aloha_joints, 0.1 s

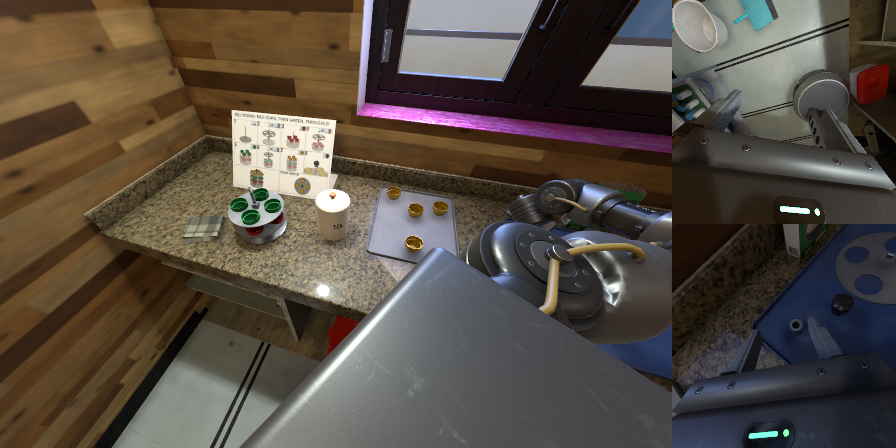R joints 98 130 -113 104 -53 -57 -28, 41 -843 77, -15 -76 -64, -98 19 0, 64. L joints -9 125 8 133 -63 23 144, 337 458 241, 0 0 -100, 0 -100 0, 110. Torso joints 729. Base. Head -43 47. Camera 108 -55 601, 50 -47 -73, -68 -73 0
[-0.154, 2.189, 0.139, 2.319, -1.097, 0.404, 2.510, 1.00, 1.709, 2.276, -1.976, 1.823, -0.930, -0.989, -0.484, 0.59, 0.729, 0.000, 0.000, 0.000, -0.752, 0.819]

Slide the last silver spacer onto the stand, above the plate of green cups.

[-0.153, 2.189, 0.138, 2.318, -1.098, 0.404, 2.509, 1.00, 1.720, 2.281, -1.995, 1.752, -0.900, -0.971, -0.501, 0.59, 0.729, 0.000, 0.000, 0.000, -0.750, 0.820]
